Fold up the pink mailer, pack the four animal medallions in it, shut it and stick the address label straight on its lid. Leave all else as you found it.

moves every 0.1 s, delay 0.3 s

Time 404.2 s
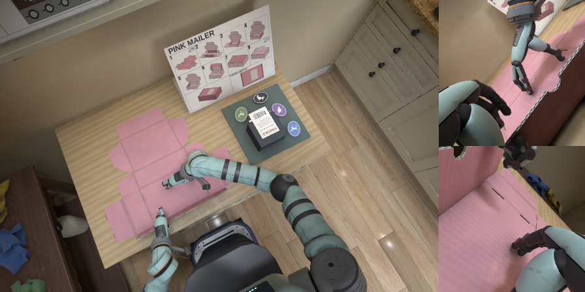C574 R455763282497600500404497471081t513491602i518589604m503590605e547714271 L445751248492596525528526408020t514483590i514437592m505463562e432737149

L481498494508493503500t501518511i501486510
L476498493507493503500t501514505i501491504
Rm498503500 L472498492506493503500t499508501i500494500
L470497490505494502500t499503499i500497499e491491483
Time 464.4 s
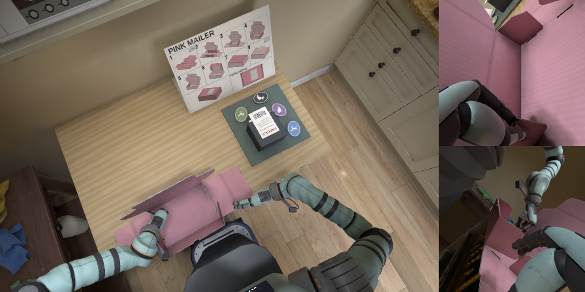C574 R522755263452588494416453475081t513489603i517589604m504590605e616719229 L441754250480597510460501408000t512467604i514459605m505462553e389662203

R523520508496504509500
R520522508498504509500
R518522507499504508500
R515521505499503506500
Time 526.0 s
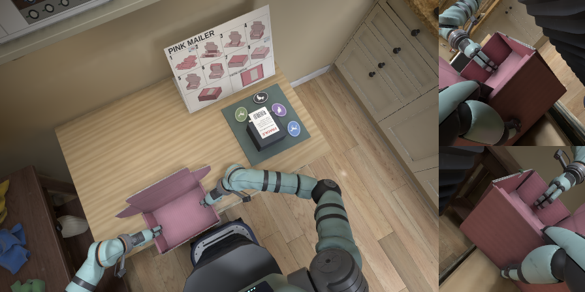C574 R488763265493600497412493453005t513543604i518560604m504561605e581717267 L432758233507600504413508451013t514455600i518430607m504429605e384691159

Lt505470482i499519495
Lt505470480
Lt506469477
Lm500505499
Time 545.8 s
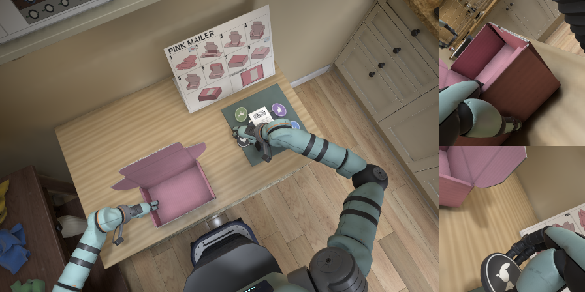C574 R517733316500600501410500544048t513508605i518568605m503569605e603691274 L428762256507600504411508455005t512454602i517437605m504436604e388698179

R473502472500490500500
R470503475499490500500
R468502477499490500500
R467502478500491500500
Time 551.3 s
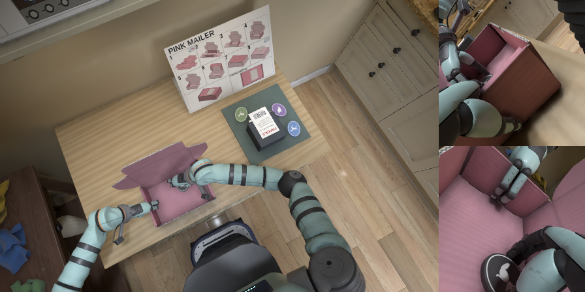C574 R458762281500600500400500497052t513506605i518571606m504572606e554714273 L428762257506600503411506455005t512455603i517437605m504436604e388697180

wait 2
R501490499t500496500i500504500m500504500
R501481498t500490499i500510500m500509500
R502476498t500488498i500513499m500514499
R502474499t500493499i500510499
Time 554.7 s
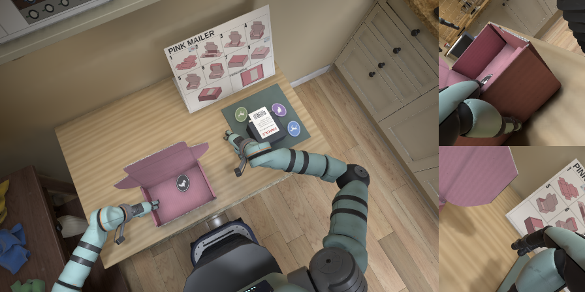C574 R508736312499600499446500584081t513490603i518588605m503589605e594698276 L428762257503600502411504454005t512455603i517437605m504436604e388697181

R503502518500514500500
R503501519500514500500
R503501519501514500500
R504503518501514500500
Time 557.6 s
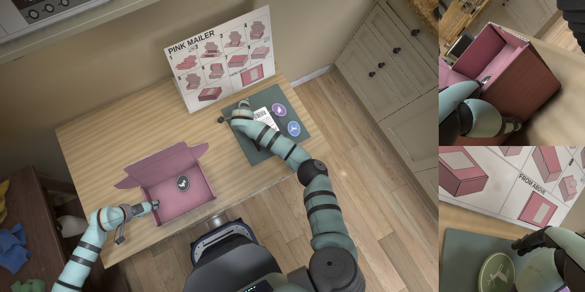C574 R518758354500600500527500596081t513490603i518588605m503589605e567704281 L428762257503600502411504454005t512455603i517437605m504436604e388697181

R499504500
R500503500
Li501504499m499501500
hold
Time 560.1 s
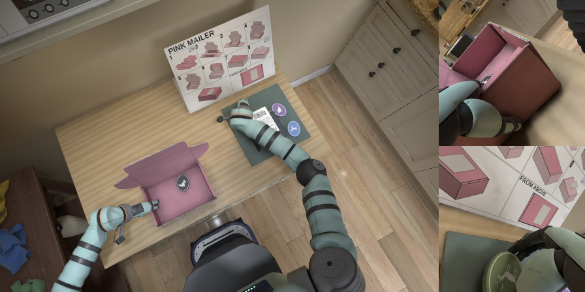C574 R517757354500600501527499596063t513502605i518577606m503578605e566704281 L428762257503600502411504454005t512455603i518437605m503436604e388697181

R498478488500494500500
R496480485499493500500
R496483482499492500500
R495487480500491500500
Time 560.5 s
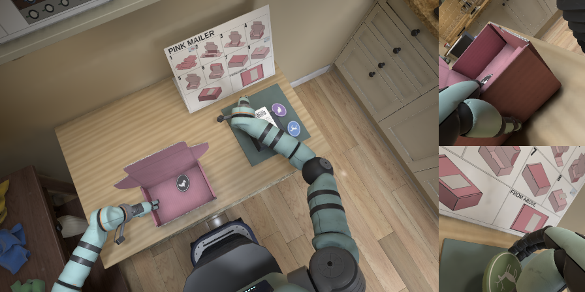C574 R516748352500600501522499598063t513502604i518577605m503578605e570701282 L428762257503600502411504454005t512455603i518437605m503436604e388697181

R495489479500490500500
R495491478499489500500
R495492477499488500500
R495493476499487500500
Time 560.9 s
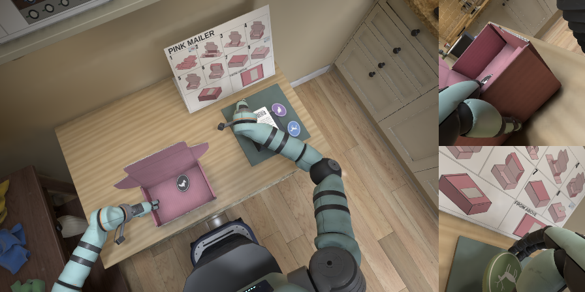C574 R514741344500600501509499600063t513502604i518577605m503578605e576701281 L428762257503600502411504454005t512455603i518437605m503436604e388697181

R496493477500487500500
R496494477500487500500 Lt501488495m501501500
R496496478499487500500
R496497479499487500500
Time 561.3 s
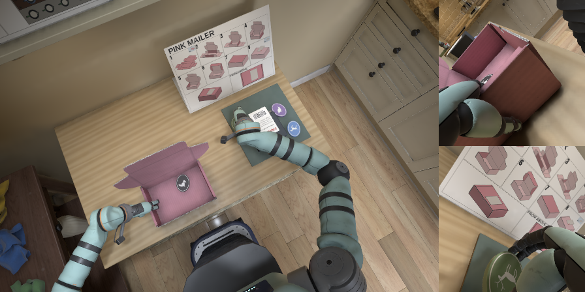C574 R512738334499600501491499600063t513502604i518577605m503578605e582701279 L428762257503600502411504454005t512455603i518437605m503436604e388697181

R496498479499486500500
R496498477499486500500
R497496477500486500500
R498495477500486500500
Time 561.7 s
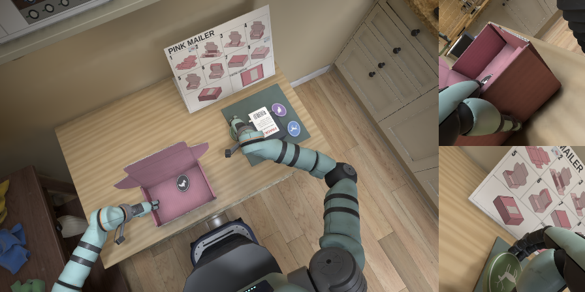C574 R510737324500600501471499596063t513502604i518577605m503578605e587701277 L428762257503600502411504454005t512455603i518437605m503436604e388697181

R497496477499486500500
R497498477499485500500
R497498477500485500500
R495497477500485500500
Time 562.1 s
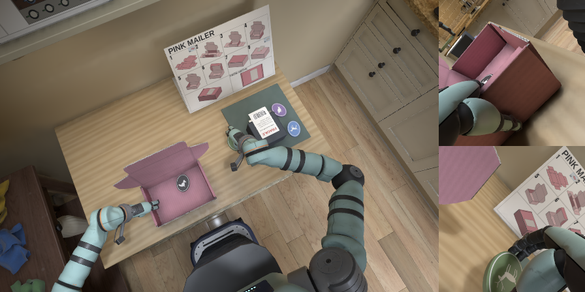C574 R508736314500600501451499587063t513502604i518577605m503578605e592700276 L428762257503600502411504454005t512455603i518437605m504436604e388697181

R492498478499485500500
R488498479499486500500
R484498479500486500500
R480499479500485500500
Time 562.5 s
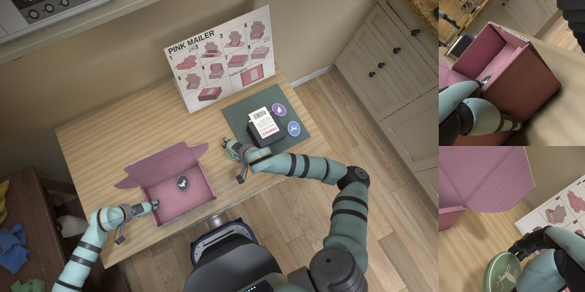C574 R506735304500600501432499574062t513502604i518577605m503578605e595700274 L428762257503600502411504454005t512455603i518437605m504436604e388697181

R478500478499485500500
R477500477499486500500
R476500478500486501500
R475501480500486501500
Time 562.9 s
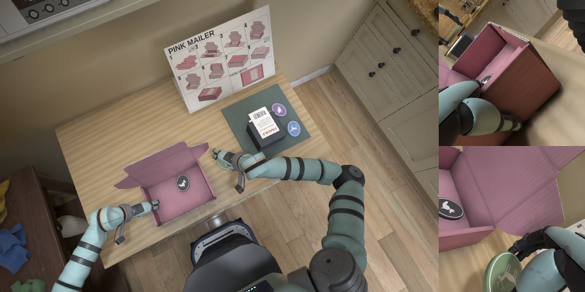C574 R498735295500600500418500557062t513502604i518577605m503578605e592700275 L428762257503600502411503454005t512455603i518437605m504436604e388697181

R472501482500488500500
R469501483500491500500 Lt502487494i499504500
R466501484500493500500
R465501486500494500500
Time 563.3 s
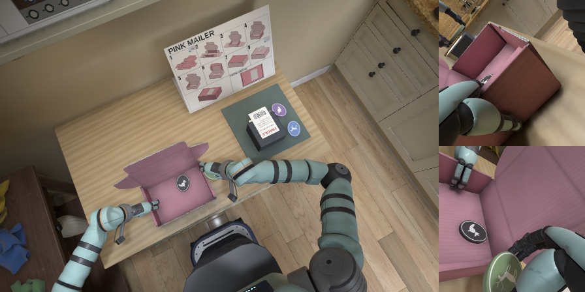C574 R487736286500600500408500539062t513502604i518577605m503578605e584703277 L428762257503600502411503454005t512455603i518437605m504436604e388697181

R466500487500495501500
R467501487500495501500
R468501488500494501500
R470502489500495501500
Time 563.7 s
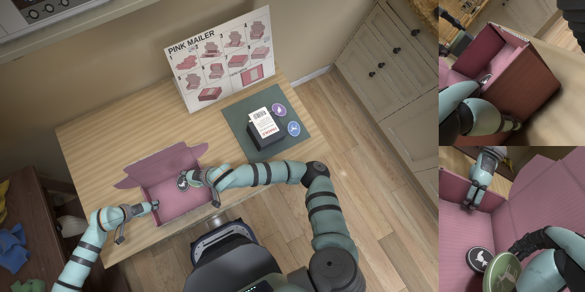C574 R472737280500600500404500528062t513502604i518577605m503578605e569705280 L428762257503600502411504454005t512454603i517437605m504436604e388697181

R472505490500496500500
R474508492500497500500
R476512493500497501500
R480516494500498501500
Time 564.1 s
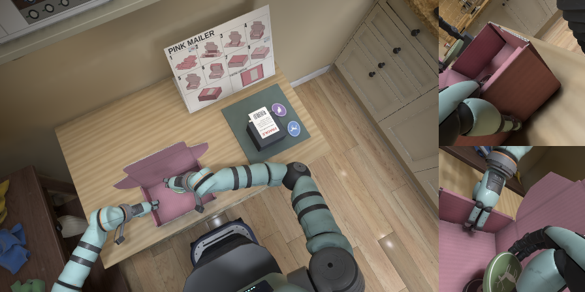C574 R458739275500600500402500521062t513502604i518577605m503578605e555706279 L428762257503600502411504454005t512454603i517437605m504436604e388697181

R486517497500499501500
R492518499
R497520499
R500519499
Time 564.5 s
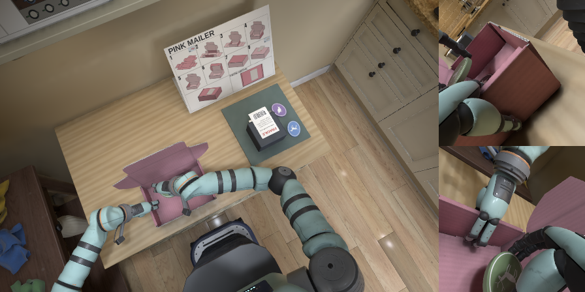C574 R447745272500600500401500517062t513502604i518577605m503578605e544708276 L428762257503600502411504454005t512454603i517437605m504436604e388697181

R501517499
R501516500
R501514500
R500510500
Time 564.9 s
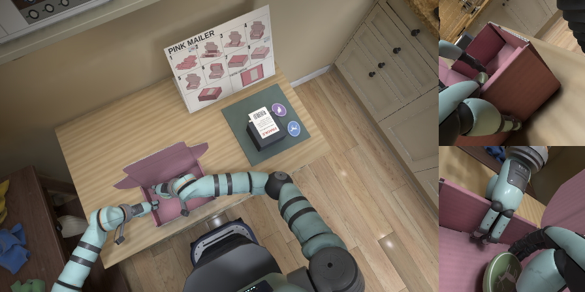C574 R446754272500600499401500517062t513502604i518577605m503578605e542711273 L428762257503600502411504454005t512454603i517437605m504436604e388697181

R501505499
Rt502519500i498489500m502493500
R501498500
hold
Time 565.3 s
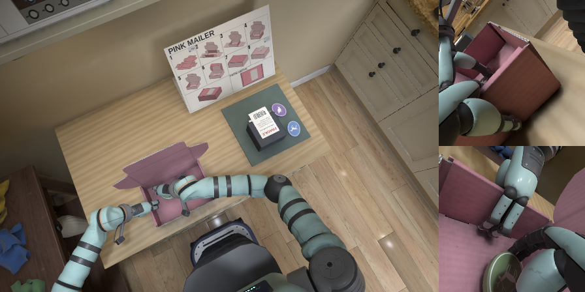C574 R445760272500600499401500517062t513502604i518577605m503578605e542714270 L428762257503600502411504454005t512454603i517437605m504436604e388697181

hold
hold
R501500499
R501501499
R501501500
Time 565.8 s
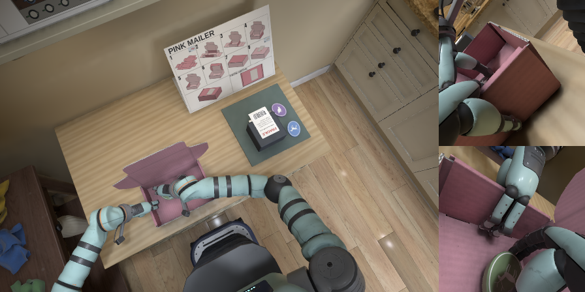C574 R445760272500600499401500517062t514502605i517577605m504578605e542714270 L428762257503600502411504454005t512454603i517437605m504436604e388697181

R500501500
R500501500
R501502500t500519499
R501502500
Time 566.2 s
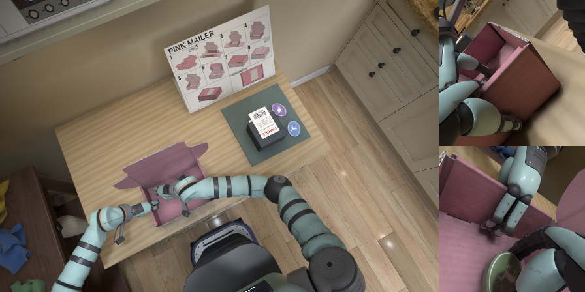C574 R445761271500600500401500517062t514502605i517577605m504578605e542714270 L428762257503600502411504454005t512454603i517437605m504436604e388697181

R501501500
R501500499
hold
hold
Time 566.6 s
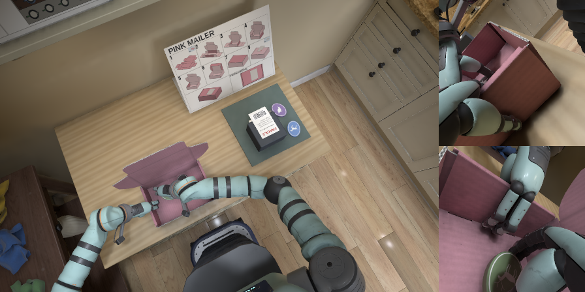C574 R445762271500600499401500517062t514502605i517577605m504578605e542715269 L428762257503600502411504454005t512454603i517437605m504436604e388697181

R501499500
Rt500515499i499491500m500495499
Rt500506500i500497500m500498500
Rt500499500i500501500m500501500
R501499500t500499500i500501500
Rt500499500i500502500m500502500
Rt500498500i500502500m500503500
Rt500497500i500504500m500504500
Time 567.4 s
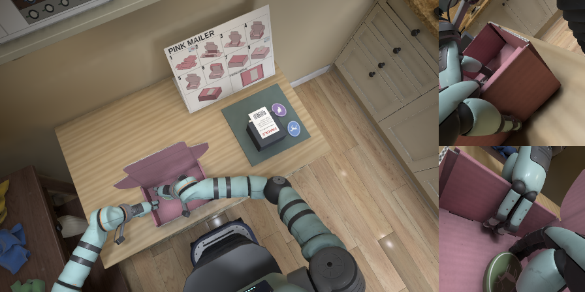C574 R445763271499600500401500517066t513500604i518578605m504579605e542715269 L428762257503600502411503454005t512454603i517437605m504436604e388697181

Ri500503500m501504500
Rm501504500
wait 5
R501490500
R502480499
R503475499t500499500m499498500
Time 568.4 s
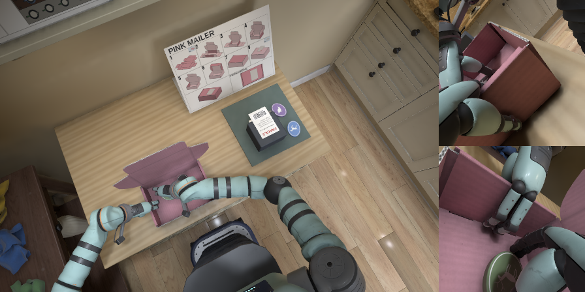C574 R445763271499600500401500517074t513497604i518583605m504584605e542715269 L428762257503600502411503454005t512454603i517437605m504436604e388697181

R504475499
R505474500
R507472501t499500500
R513473501
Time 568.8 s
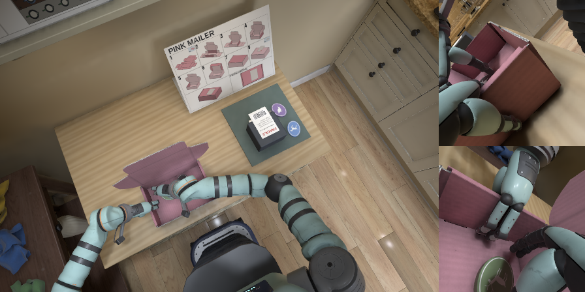C574 R446756271499600500401499517074t513497604i518583605m504584605e543713271 L428762257503600502411504454005t512454603i517437605m504436604e388697181

R519475502
R525479505500499500500
R530485508
R534492511
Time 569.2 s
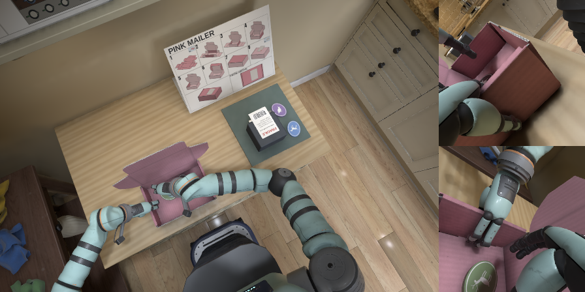C574 R449745271499600500401499517074t513496604i518583605m503583605e545709275 L428762257503600502411504454005t512454603i517437605m504436604e388697181

R536496513
R538498513499499499500
R539498514500498499500
R541496515
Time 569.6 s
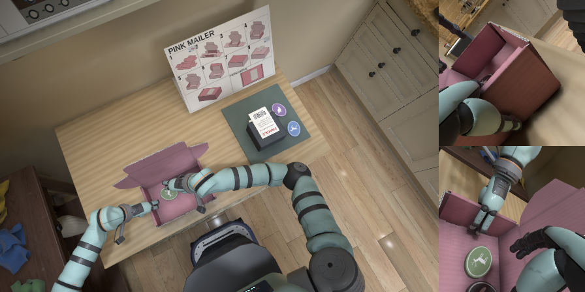C574 R461738274499600500401499516074t512496604i518583605m503583605e557706279 L428762257503600502411504454005t512454603i517437605m504436604e388697181

R543495516e542491497
R544495517499499500500e543490495
R544496518e542487493
R544498518500499499500
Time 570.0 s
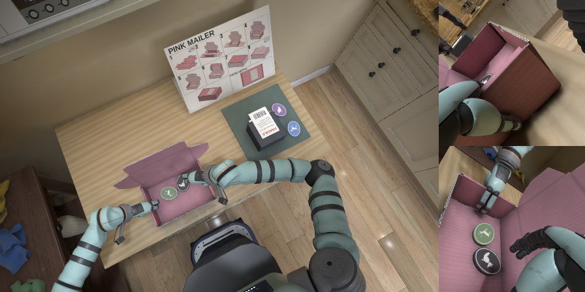C574 R478737280499600500401499514074t512496604i518583605m503583605e574703280 L428762257503600502411504454005t512454603i517437605m504436604e388697181

R543499519500499499500
R543498521500499500500
R542497523500499500500
R541498525
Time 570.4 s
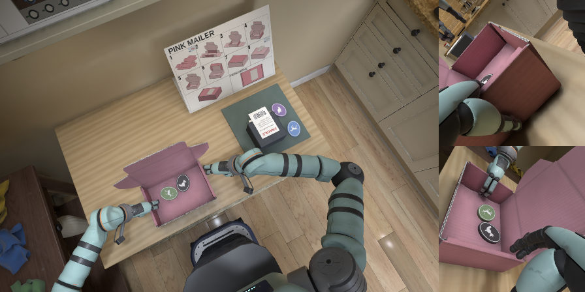C574 R497736288499600500401499513074t512496604i518583605m503583605e593697277 L428762257503600502411503454005t512454603i517437605m504436604e388697181

R541498525500499499500
R541499523e520488487
R540500521499499500500
R540499521
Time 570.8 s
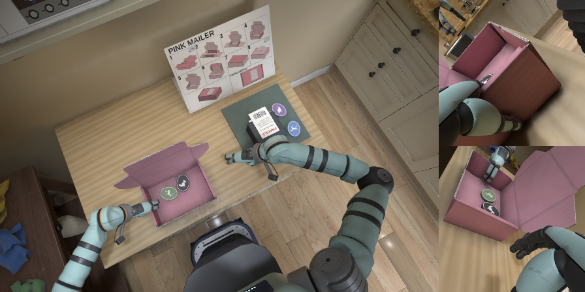C574 R516735298499600500401499512074t512496604i518583605m503583605e607689271 L428762257503600502411503454005t512454603i517437605m504436604e388697181

R539498522500499499500
R537498524
R536498525500499499500
R534499526500498500500
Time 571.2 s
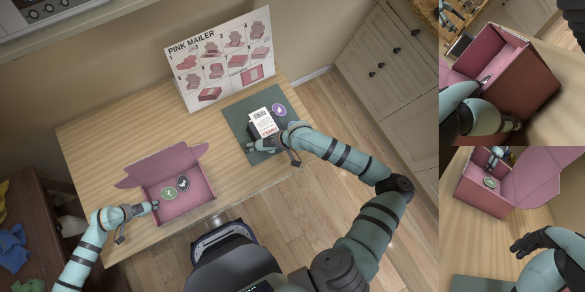C574 R534735308499600499401499510074t512496604i518583605m503583605e616684265 L428762257503600502411503454005t512454603i517437605m504436604e388697181

R532499526501498500500
R531501525
R530502524500499499500
R529501522500498499500
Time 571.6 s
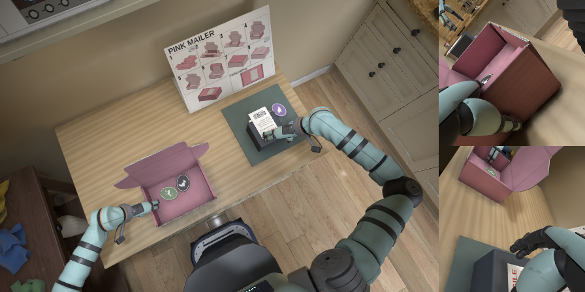C574 R550735319499600499400499508074t512496604i518583605m503583605e618682264 L428762257503600502411503454005t512454603i517437605m504436604e388697181

R527500519
R523504517
R518511515
R511520511501499499500
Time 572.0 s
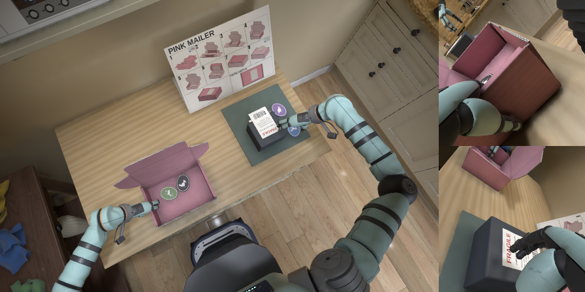C574 R564736329499600499400499505074t512496604i518583605m503583605e616683266 L428762257503600502411503454005t512454603i517437605m504436604e388697181

R506526507
R501527503
R498524500
R497521500
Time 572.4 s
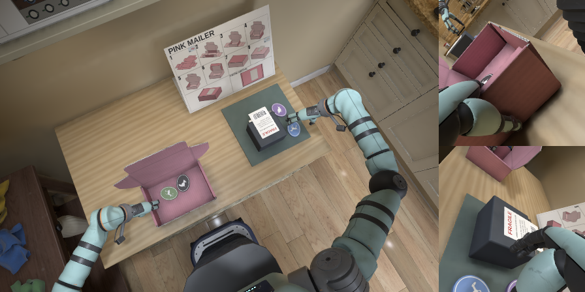C574 R572741336498600500400498504074t512496604i518583605m503583605e611687269 L428762257503600502411503454005t512454603i517437605m504436604e388697181

R497518500
R498510500
hold
R500499499
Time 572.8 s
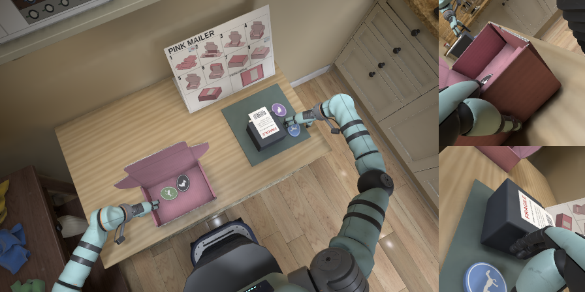C574 R572752337499600500400499504074t512496604i518583605m503583605e607693270 L428762257503600502411503454005t512454603i517437605m504436604e388697181

hold
hold
R500501499
R500503499
R501504499
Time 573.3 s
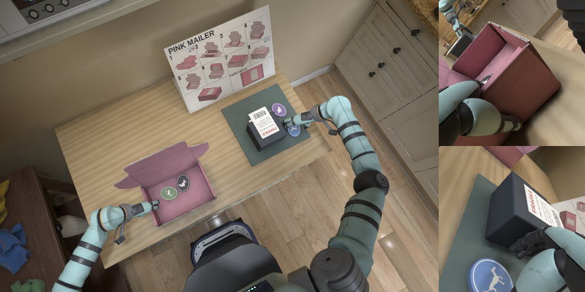C574 R572755337499600500400499504074t512496604i518583605m503583605e605695270 L428762257503600502411503454005t512454603i517437605m504436604e388697181

R501504499
R501504499
R501503499
R501503499
